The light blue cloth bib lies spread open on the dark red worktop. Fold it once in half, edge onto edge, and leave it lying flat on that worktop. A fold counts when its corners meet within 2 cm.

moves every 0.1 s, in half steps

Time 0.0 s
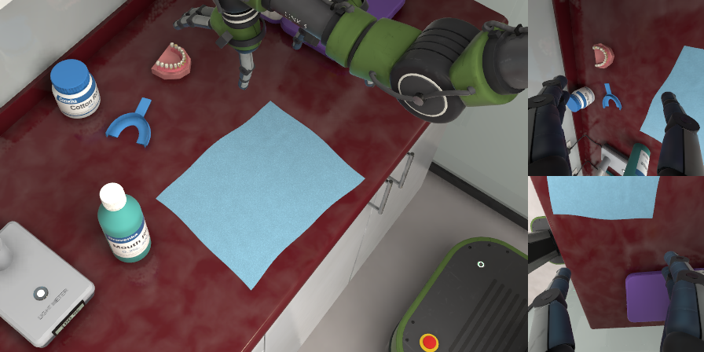C561 R535740443500600500420500561126t500425646i512574647m488574647e604661443 L482736443462588529570548447126t500575645i512426647m488426647e561673384

R504498500t500501500i500499500m500499500 L504498500t500499500i500501500m500501500
R498500497500494504500t500509500i500491500m500491500 L498498492501492502500t500491500i500509500m500509500
R489504492498484513500t500512500i500488500m500488500 L488500482502480503500t500488500i500512500m500512500
R478508485498472522500t500511500i500489500m500489500 L473502464506466506500t500489500i500511500m500511500
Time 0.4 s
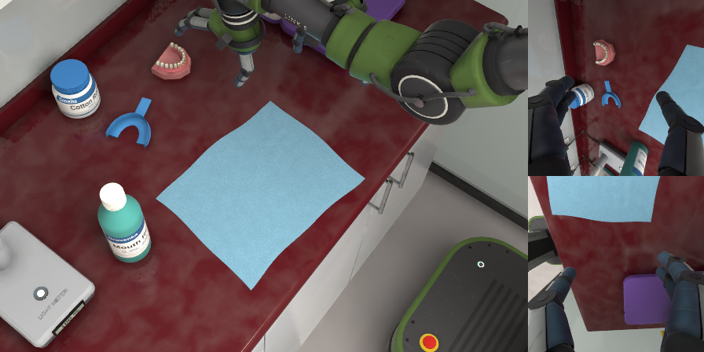C561 R533740443497600499418498557111t500435646i512563647m488563647e604661442 L481736442459587527572549451112t500565646i512436647m488436647e561673383

R469512478497460531500t500510499i500490499m500490499 L463506450509452509500t500489500i500511500m500511500
R461514471497448536500t500511500i500489500m500489500 L459508434510440510500t500489500i500511500m500511500
R458514466497440540500t500511500i500489500m500489500 L456506424512430509500t500489500i500511500m500511500
R459512463499434539500t500512500i500488500m500488500 L460506419514426508500t500489500i500511500m500511500
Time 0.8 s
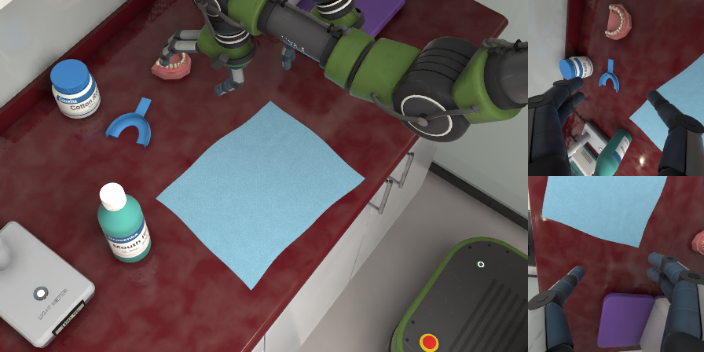C561 R526743438478597494407481532086t500448646i512551647m488551647e606664440 L474737431448584517581555480087t500553646i512449647m488449647e561676379

R462510460501432538500t500511500i500489500m500489500 L462508416514424508500t500489500i500511500m500511500
R466508459502430536500t500511500i500489500m500489500 L469508416515424506500t500489500i500511500m500511500
R472506458503428535500t500511500i500488500m500488500 L476510415515426506500t500489500i500511500m500511500
R479504459504426532500t500512500i500488500m500488500 L480510415515426503500t500489500i500512500m500512500
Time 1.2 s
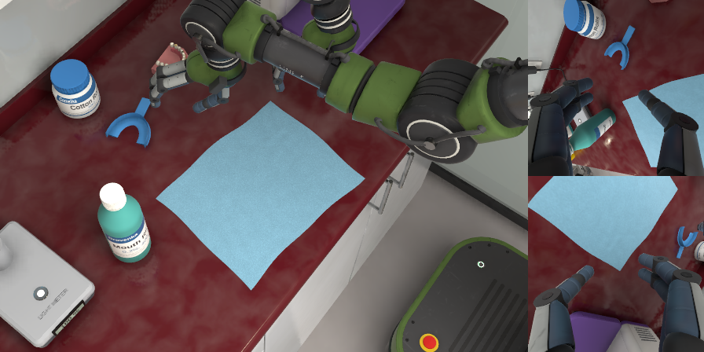C561 R520744431464592483407463495059t500461646i512537647m488537647e608667436 L468739417442581500580557518061t500539646i512462647m488462647e562679373

R484504459507426528500t500512500i500488500m500488500 L487510415517426502500t500488500i500512500m500512500
R489504460508426527500t500502500i500499500m500499500 L493510417518426499500t500495500i500504500m500504500
R493504458511424524500t500509498i500493499m500493499 L499510420518428499500t500491498i500507499m500507499
R499504462513424523500t500505500i500495500m500495500 L503512423518428499500t500495500i500505500m500505500
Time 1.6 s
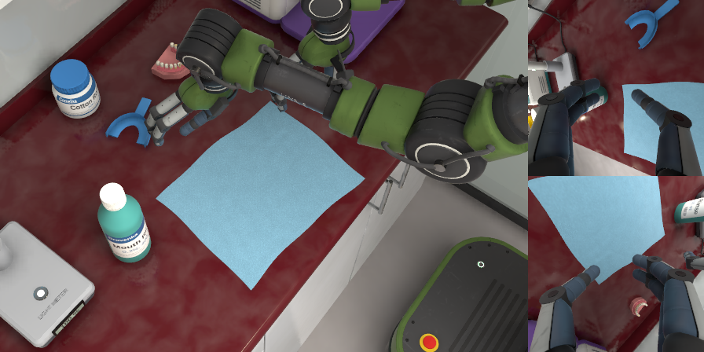C561 R517745424461587471423451458042t500471645i512529647m488529647e611670433 L466741404445582485565553554042t500529645i512471647m488471647e564682367

R503504464513424520500t500510498i500492499m500492499 L507512425520428498500t500491498i500507499m500507499
R508504466514424517500t500518494i500486496m500486496 L511514430520430496500t500483495i500514497m500514497
R510504469518424515500t500504499i500496499m500496499 L516512434522430495500t500495499i500504499m500504499
R514506472518424513500t500494502i500503501m500503501 L521514438521432493500t500505502i500498501m500498501
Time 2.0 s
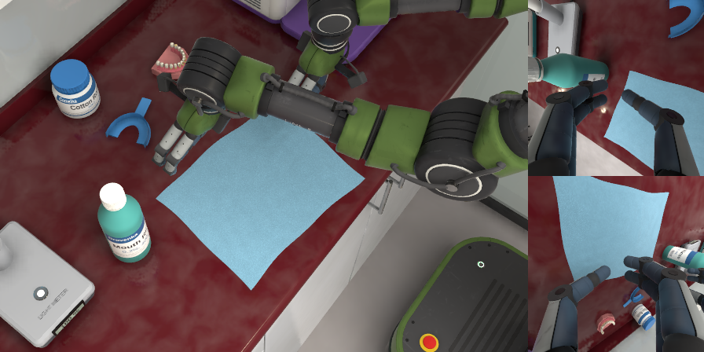C561 R518746419466586462453450427020t500482643i512520645m488520645e614672431 L468743392455586475540544580021t500518643i512480645m488480645e567685362

R516506475522424511500 L522512440523432492500
R517506481524424510500 L524512445523432492500
R519506485525426509500 L525512450525432491500
R522508490527426508500 L526510456525434491500i500499500m500499500
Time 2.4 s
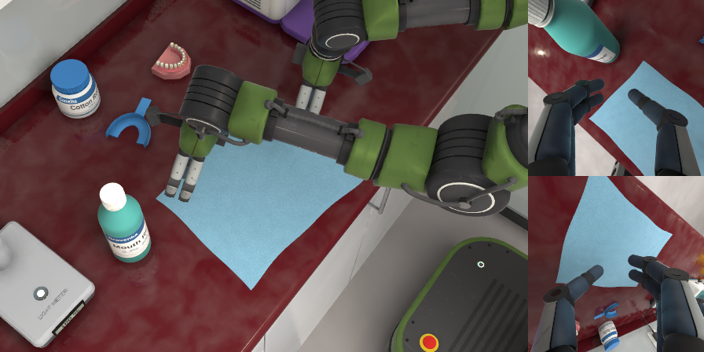C561 R521748415478590462490459409035t500473645i512525646m488525646e616674428 L472746383470591472508532595034t500526646i512475647m488475647e570687358

R522506495530426504500 L528510459526434490500
R522504499531426503500 L530508463528436489500
R522504502533428502500 L530508467528436489500
R519502505535430501500 L527506471530436488500
